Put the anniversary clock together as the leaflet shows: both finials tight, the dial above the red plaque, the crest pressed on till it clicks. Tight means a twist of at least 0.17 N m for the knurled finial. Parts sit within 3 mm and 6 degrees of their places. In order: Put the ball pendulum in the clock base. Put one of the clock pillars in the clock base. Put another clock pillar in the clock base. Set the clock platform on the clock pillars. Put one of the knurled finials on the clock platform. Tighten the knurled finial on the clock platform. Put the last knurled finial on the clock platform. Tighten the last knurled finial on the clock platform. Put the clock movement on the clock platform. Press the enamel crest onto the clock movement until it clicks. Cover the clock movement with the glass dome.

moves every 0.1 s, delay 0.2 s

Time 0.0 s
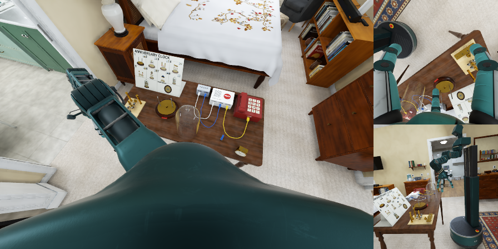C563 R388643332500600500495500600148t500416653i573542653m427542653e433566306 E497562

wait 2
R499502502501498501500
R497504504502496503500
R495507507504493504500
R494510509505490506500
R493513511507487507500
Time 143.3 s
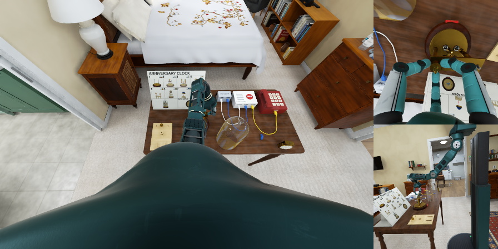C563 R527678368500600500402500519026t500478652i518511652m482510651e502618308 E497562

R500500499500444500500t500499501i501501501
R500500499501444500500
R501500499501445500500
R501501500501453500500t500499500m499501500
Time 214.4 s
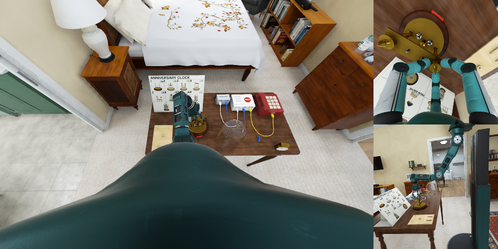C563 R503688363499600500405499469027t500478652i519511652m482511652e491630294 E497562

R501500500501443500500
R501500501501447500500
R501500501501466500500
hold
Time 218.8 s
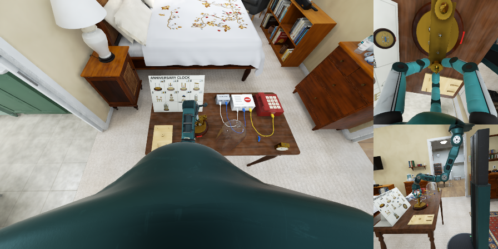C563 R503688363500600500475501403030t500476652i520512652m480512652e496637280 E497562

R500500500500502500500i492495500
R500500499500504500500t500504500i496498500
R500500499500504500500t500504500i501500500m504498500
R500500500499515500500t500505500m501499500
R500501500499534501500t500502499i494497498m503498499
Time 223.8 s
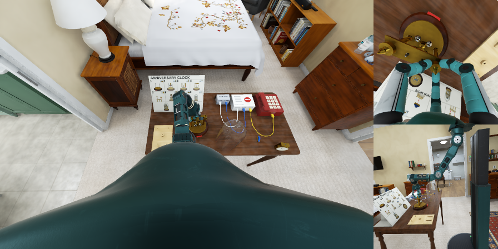C563 R503688363500600501400500501020t500482652i516509652m484509652e490627297 E497562

R501499500500534500500
hold
R500499500
R500499500500500500500
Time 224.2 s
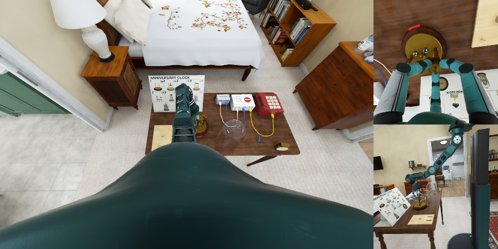C563 R503688363501600500423500563020t500482652i516509652m484509652e492616309 E497562

hold
hold
hold
hold
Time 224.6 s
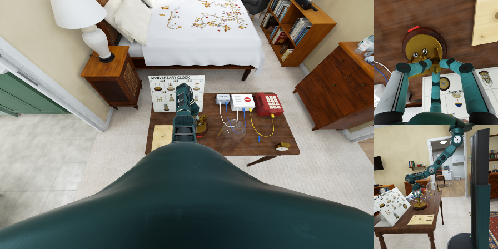C563 R503688363501600500424501565020t500482652i516509652m484509652e492615310 E497562

R500499501
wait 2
R500499501500498500500t500506497i493495496m507495496
R500499501500494500500t500502499i497498499m502498499
R500499502500476501500t500499500i501500500m499500500
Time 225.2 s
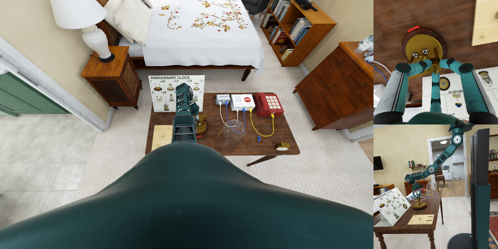C563 R503688363501600500424501565020t500482652i516509652m484509652e492615311 E497562

R499500501500457501500t500499500i501501500m499501500
R499500500500445500500t500499499i501501499m497501500
R500500499501443499500t500499499i502501499m497502500
R501500499501444499500t500498499
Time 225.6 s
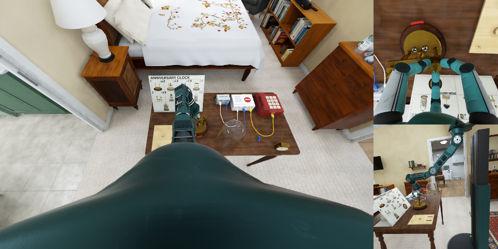C563 R503688364499600500407500538023t500479653i517510653m484509652e491620305 E497562

R501500498500444500500t500498500
R501500498500444500500
R501501499500444500500i501501500
R501501499500443500500m499500501
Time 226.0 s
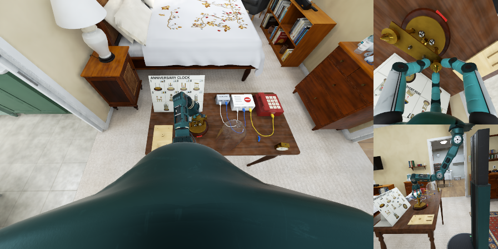C563 R503688364500600500408500460028t500477652i519511652m481511652e491631291 E497562

R501501500500447500500
R501500500501466500500t500499501
R501500500501486500500
hold
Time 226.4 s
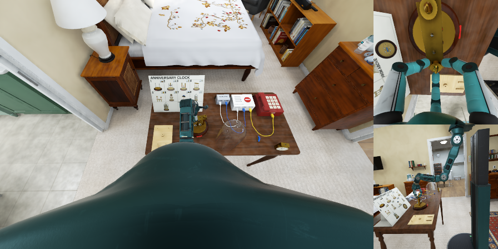C563 R503688364500600499464500407030t500477652i520512652m480512652e495636282 E497562

hold
hold
hold
R500501499
hold
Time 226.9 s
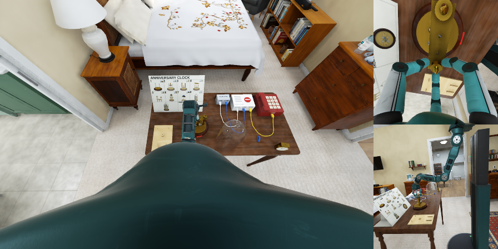C563 R503688363500600500475500403031t500476653i520512652m480512653e496637281 E497562

hold
hold
R500500500500502500500t500506500i496498501m505497500
R500500500500503500500i492495501
R500500500500504500500t500506500i496498500m505497500
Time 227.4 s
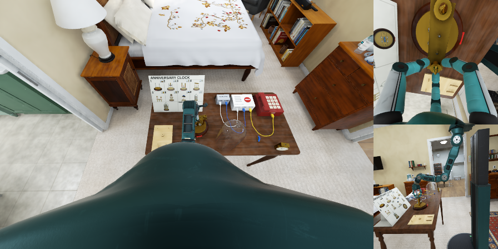C563 R503688363500600500475500403030t500476653i520512652m480512653e496637280 E497562

R500500500500507500500t500501500i495497500m501500500
R500500500500524500500t500504498i496498497m505497497
R500500500499543500500t500507497i492495496m510494495
R500500500500554500500t500508496i492495495m510494495
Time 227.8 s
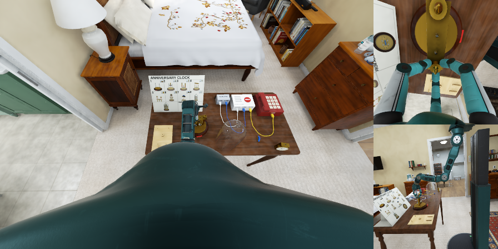C563 R503688363500600500466500406022t500480653i516509653m483510653e495637281 E497562

R500499501500556500500m511494495
R499499501500556500500t500509496i491495495m511493494
R499499501500556499500i490494495m512493494
R499499501500556499500
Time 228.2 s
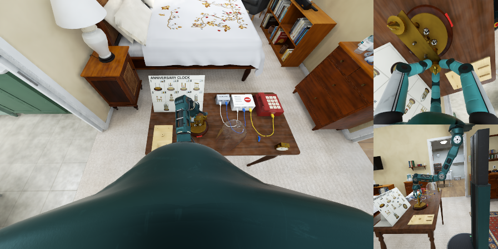C563 R503688363500600500411499454020t500482652i515509652m484509653e492633287 E497562

R500499501500556500500
R500499501500556500500m511493494
R500499501500552500500
R501499501500534500500
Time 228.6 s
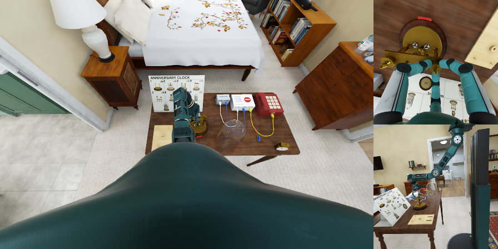C563 R503688363500600500405500530019t500482652i515509652m484509652e490624301 E497562

hold
hold
R500499500500500501500
hold
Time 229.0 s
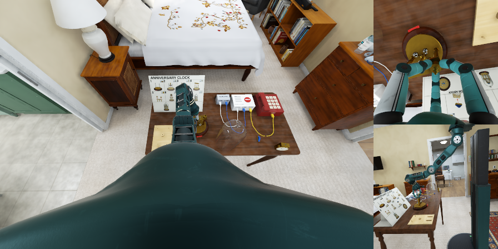C563 R503688363501600500424501565019t500482652i515509652m484509652e492616310 E497562

Rt500506497i492495496m508494496
R501499500500498501500t500502499i497498499m503498499
R500500500500493501500t500499500i501500500m499500500
R500500500500475500500t500499500i501501500m499501500
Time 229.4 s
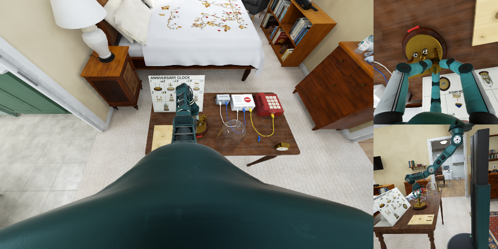C563 R503688363501600500424501565020t500482652i515509652m484509652e492615310 E497562

R500500500500457500500t500498500i501501500m498501500
R500500500500446500500t500498500i502501500m498501500
R500500500500444500500t500497499i503502499m497502499
R500500499500443500500t500498500m498501500
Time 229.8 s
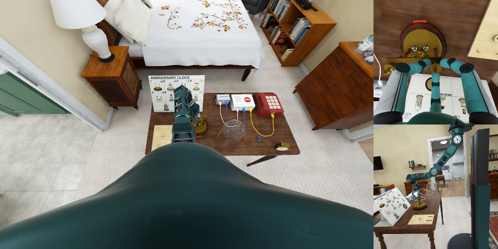C563 R503688363500600500404500529024t500480652i518510653m482510653e491621305 E497562

R500501499501443500500
R500501499501443500500t500499500
R500500499500444500500t500499500
R500499499500444500500
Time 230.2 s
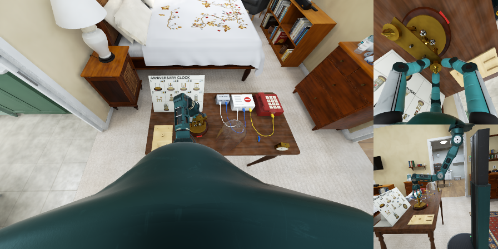C563 R503688363500600500413500451030t500477652i520512652m480512653e491631291 E497562

R501500500501447500500
R501500500501466500500
R501500500501487500500
hold
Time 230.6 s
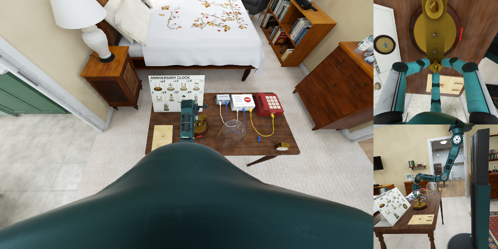C563 R503688363501600500470500404030t500476652i520512652m480512653e495636281 E497562

hold
R500500500500501500500t500502500i498499500m503498500
R500500500499503500500t500508500i493496500m508496500
R500500500499504500500t500507500i495497500m505497499
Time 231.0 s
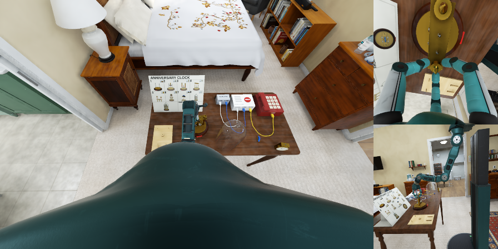C563 R503688363500600501475501403030t500476652i520512652m480512653e496637280 E497562

R500500500500507500500t500506498i493496497m508495496
R500501500500521500500t500510494i486492491m516491490
R499500500500536500500t500517490i478487485m523487484
R500499500500544500500i479488487m522487486
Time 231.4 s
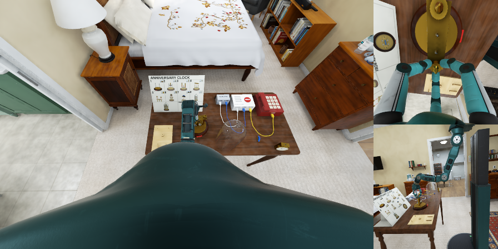C563 R503688363500600500466500406021t500481652i516509652m484509652e495637281 E497562

R500499500500546500500t500518490i478487485m524486484
R500499500500547500500t500518490i477487485
R499499500500547500500
R499499499500547500500
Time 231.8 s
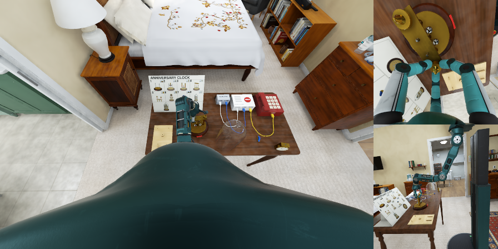C563 R503688363500600500418500442018t500483651i515509651m485509651e492634286 E497562

R499499500500546500500
R499499500500546500500
R499499500500546500500
R500500500499546500500
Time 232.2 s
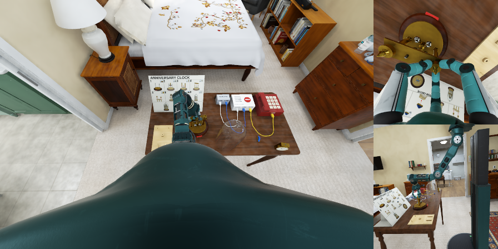C563 R503688363500600500400500505018t500483651i515509651m485509651e490628296 E497562

R500500500499543500500
R500499499500528500500
R500499499500511500500t500515492i480489488m521487487
Rt500512495i485491492m517490491
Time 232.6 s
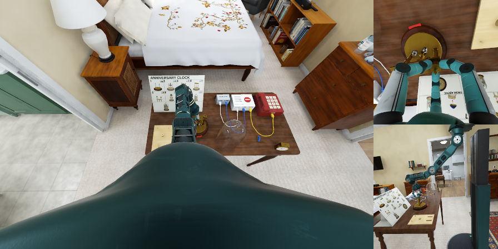C563 R503688363501600500421500562018t500483651i515509651m485509651e491617309 E497562

hold
Rt500509496i488493494m513492493
R500500500500499500500t500503498i496498498m505497498
R500500500500497500500t500500499i500500499m500500499
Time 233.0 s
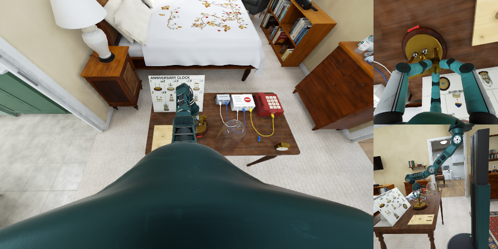C563 R503688363500600500424500565019t500482651i515509651m485509652e492616310 E497562

R500500500500496500500t500499500i501500500m499500500
R500500500500493500500t500499500i501501500m499501500
R500500500500477500500t500498500
R499500500500460500500m499500499
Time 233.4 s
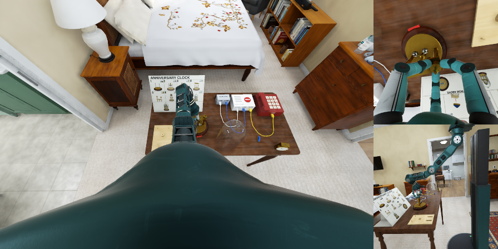C563 R503688363500600500421500562022t500481651i517510651m483510652e492616310 E497562

R499500499500451500500
R500500499500449500500
R500500499500448500500
R500500500500448500500i501501500m498501501
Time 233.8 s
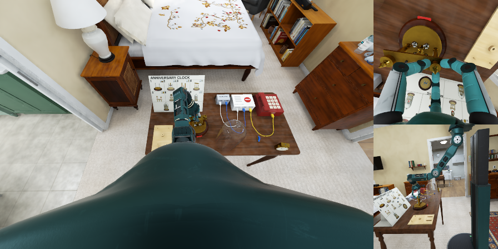C563 R503688363500600500401500511025t500479651i517510651m483510651e490624301 E497562

R500500500501448500500
R500500500501449500500
R500500499500449500500
R500500499500452500500
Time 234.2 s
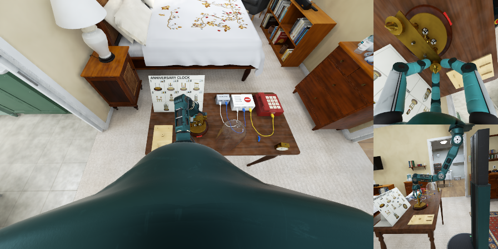C563 R503688363500600500419500441026t500479651i518511651m481511652e492633289 E497562

R501500500501469500500
R501500500501487500500
Rt500499500i501500500
hold
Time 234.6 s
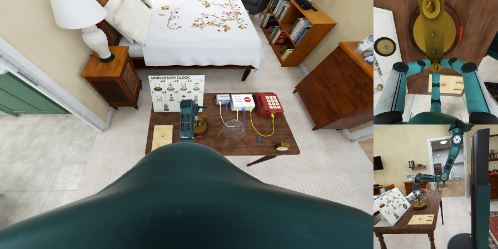C563 R503688363500600500461500408027t500479651i519511651m481511652e494636282 E497562

Rt500500501i499500501m502499500
R500500500500502500500t500506501i494497501m506496500
R501500501500503500500i496498501m504498500
R500500501500504500500t500505498i493496497m507496497
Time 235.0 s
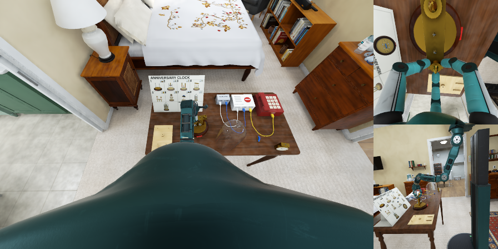C563 R503688363500600500462500408027t500478652i519511652m481511652e495636281 E497562

R500500500500507500500t500510494i485491491m515492491
R500500500500520500500t500516491i478487485m522487486
R500500500500534500500t500516491
R500499500500542500500
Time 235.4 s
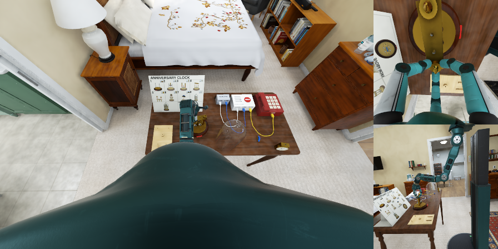C563 R503688363500600500454500411020t500481652i516509652m485509651e494636282 E497562

R500499500500543500500t500517491i478488486m522488486
R500499500500544500500t500518491i477487485m523487485
R500499500500544500500
R500499500500544500500
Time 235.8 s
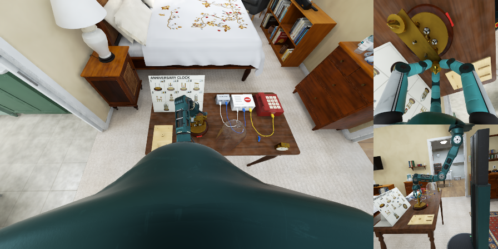C563 R503688363500600500413500451018t500482651i515509651m485508651e492633287 E497562

R500499500499544500500
R500499500499544500500
R499499500500544500500
R499499500500544500500
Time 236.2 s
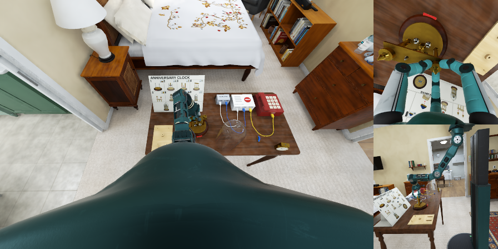C563 R503688363500600500401500512018t500482651i515509651m485508651e490627298 E497562

R500499500500541500500
R500499500499526500500
hold
R499498500500502500500
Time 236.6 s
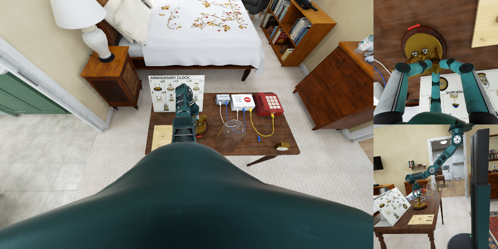C563 R503688363500600500424500565018t500482651i515509651m485508651e491617309 E497562

hold
hold
R500499500500496500500t500513493i482490489m518490489
R500499500500492500500t500505498i494496497m506496497
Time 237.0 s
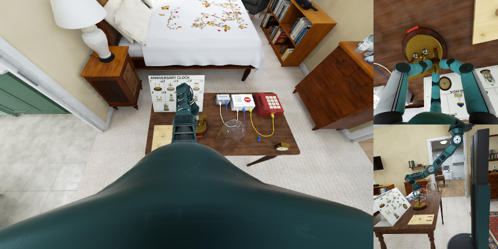C563 R503688363501600500426500568018t500482651i515509651m485508651e492614311 E497562

R500499499500490500500t500499500i501500500m499500500
R500499499500486500500t500499500m499501500
R500500500500470500500t500498500i501501500m499501500
R500500500500453500500
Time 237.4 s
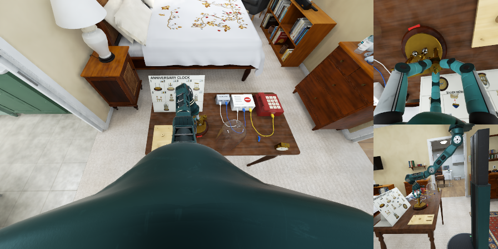C563 R503688363501600500419500559022t500481652i517510652m484509652e492616310 E497562

R500500499500444500500i501500499
R500500498500442500500
R500500499500441500500m499500500
R501500500500444500500
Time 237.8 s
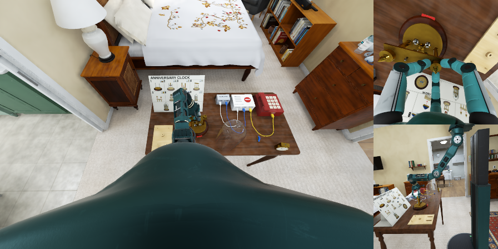C563 R503688364500600500400500498024t500479652i518510652m483510652e490625299 E497562

R501500500501464499500
R501500500501486500500
hold
R500501500500500500500
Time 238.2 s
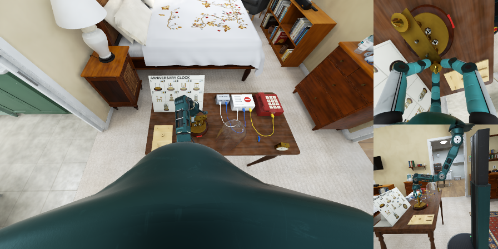C563 R503688364501600500420501439025t500479652i518511651m482510652e492633287 E497562

Rt500501501i500500502m501499501
R500500499500502500500t500507501i495497502m503498501
R500500499500504500500t500506501i492496501
R500500500500505500500t500502500i495497500m501500500
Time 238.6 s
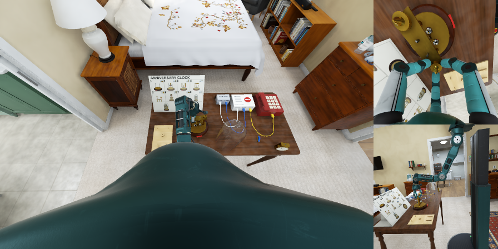C563 R503688363501600500421501439025t500479652i519511652m482510652e492634287 E497562

R500501500500508500500t500505497i494496496m507496496
R499501500500522500500t500515493i483490489m519489490
R499500500500537500500t500517492i480488488m522487488
R499500501500545500500t500518492i480489488m522487488
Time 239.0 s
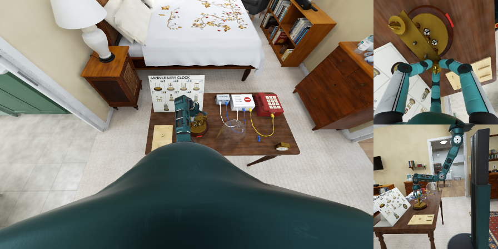C563 R503688363500600500415501447017t500483652i514508652m484509652e492633288 E497562

R500500501500547500500t500519490i478487486m524486485
R500500500500547500500t500521489i475486483m525485483
R500500500500547500500t500522488i474485482m526485482
R500500501499547501500
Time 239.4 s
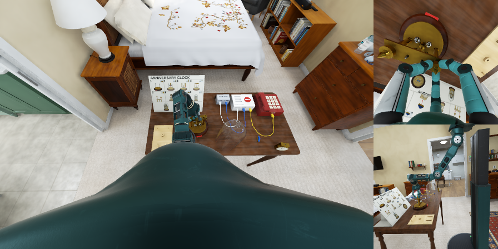C563 R503688363500600501400500507015t500485652i514508652m486508652e490627297 E497562

R500499501499544501500
R500499500500529500500
R500498500500512500500
R500498500500503500500t500520489m524487484
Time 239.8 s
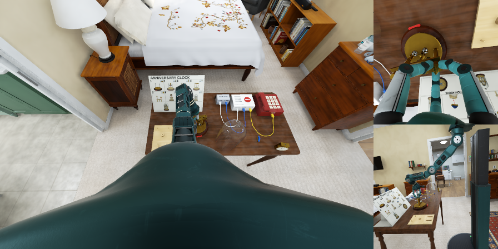C563 R503688363500600500423500564012t500486652i512507652m488507651e491616309 E497562

R500500499500500500500
hold
hold
hold
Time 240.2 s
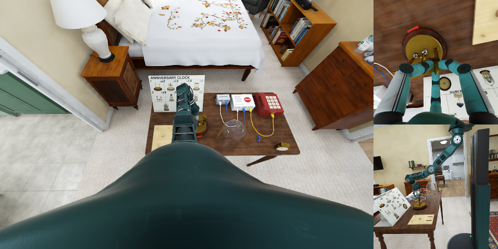C563 R503689363501600500425500567012t500486652i512507652m488507652e492615311 E497562

Ri476485483
Rt500516491i480488487m520489487
R500499499t500506497i492495496m508496496
R500498500t500499500i501500500m499500500
Rt500499500
R500498500500500500500t500498500i501501500m499501500
R500496500500496500500i501501499m499501499
R500494500500492500500t500495499i504502499m496502499
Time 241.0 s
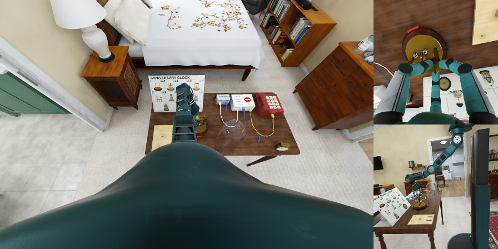C563 R503688363500600500425500567016t500484652i514508652m486508652e492615311 E497562

R499493500500486500500t500491500i507504500m493504500
R500491500500482500500i507504500
R500489500500480500500t500496501i504502501m496502501
R500489499500480500500
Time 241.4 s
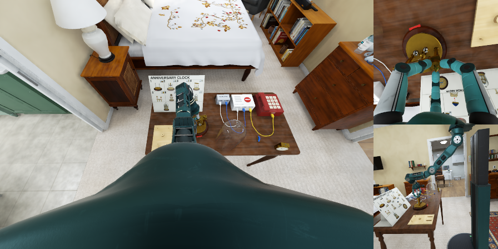C563 R503686363500600500419500558025t500479652i518510652m482510652e491617309 E497562

R500489499500480500500
R501489500501480499500
R501489500501480499500
R500490499500480500500
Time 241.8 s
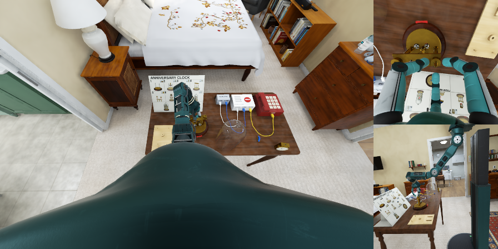C563 R503682363500600500406500533033t500475653i522513653m478512652e491622303 E497562

R500490499500480500500
R501491498500480500500
R501491497500480500500
R502491497500481500500
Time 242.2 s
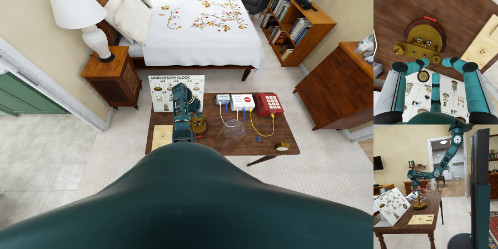C563 R503677363500600501400500505033t500475653i522513653m478512652e490627298 E497562

R503491495500481500500
R505490492500480500500
R508492485500480500500
R511494480500480500500
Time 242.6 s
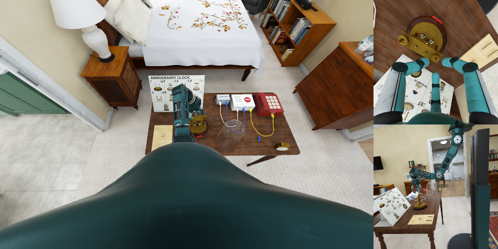C563 R504673362500600501403500477033t500475653i522513653m478512652e491630293 E497562

R513495476500480500500
R515495473500481500500
R519495466500487500500
R523494458
